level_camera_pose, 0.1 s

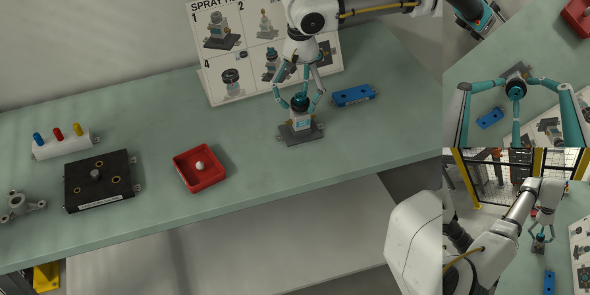R 108 807 891, 0 100 0, -62 0 78, 57, tips 0 -35 200, 30 17 199, -30 17 199. Base. Camera 1769, -8 73 68, 99 12 0
R527702473500600500438500578057t500500500i500500500m500500500 B500500500

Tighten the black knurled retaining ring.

R527702473500600499404500529056m499500500
